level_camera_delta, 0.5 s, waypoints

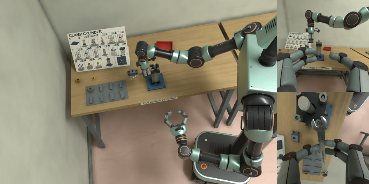R -75 1286 980, 0 100 0, 39 0 -92, 9, tips 0 -14 129, 12 11 131, -12 11 130. L 91 1237 661, -16 -11 98, 99 0 16, 29, tips 0 24 129, 12 -23 131, -12 -23 131. Base. Camera 2317, -7 84 54, 100 9 0

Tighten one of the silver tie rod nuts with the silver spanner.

R498501502500507499491t500510494i500491495m500492495 L500500500500500500499t500500500i500501500m500500500 B500500500
